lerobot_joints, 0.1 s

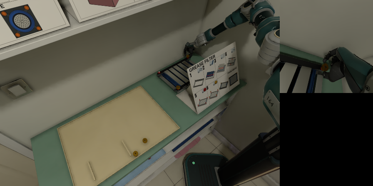R joints 80 105 -133 75 -137 18 -89, 185 -753 910, 0 -1 -100, 35 -94 1, 15, tips 7 26 124, 24 67 125, 7 44 69, -10 41 62, -22 41 56. Torso joints 845. Base. Camera 479 274 1649, 8 -65 -76, -100 -4 -7
{"j1.pos": 80.2, "j2.pos": 104.9, "j3.pos": -133.4, "j4.pos": 74.9, "j5.pos": -136.8, "j6.pos": 18.0, "j7.pos": -88.9, "grip.pos": 16, "thumb_x.pos": 7.0, "thumb_y.pos": 25.7, "thumb_z.pos": 124.2, "index_x.pos": 24.2, "index_y.pos": 67.0, "index_z.pos": 125.2, "middle_x.pos": 6.8, "middle_y.pos": 44.4, "middle_z.pos": 69.3, "ring_x.pos": -9.9, "ring_y.pos": 41.5, "ring_z.pos": 62.0, "little_x.pos": -21.9, "little_y.pos": 41.0, "little_z.pos": 56.1, "t1.pos": 845.0, "forward.pos": 0.0, "left.pos": 0.0, "turn_left.pos": 0.0}

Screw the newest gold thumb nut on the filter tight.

{"j1.pos": 80.2, "j2.pos": 104.9, "j3.pos": -133.4, "j4.pos": 74.9, "j5.pos": -136.8, "j6.pos": 18.0, "j7.pos": -88.9, "grip.pos": 5, "thumb_x.pos": 0.0, "thumb_y.pos": 33.7, "thumb_z.pos": 124.2, "index_x.pos": 31.2, "index_y.pos": 59.0, "index_z.pos": 125.2, "middle_x.pos": 6.8, "middle_y.pos": 44.4, "middle_z.pos": 68.5, "ring_x.pos": -9.9, "ring_y.pos": 41.5, "ring_z.pos": 62.1, "little_x.pos": -21.5, "little_y.pos": 41.0, "little_z.pos": 55.3, "t1.pos": 845.0, "forward.pos": -0.1, "left.pos": 0.0, "turn_left.pos": 0.0}
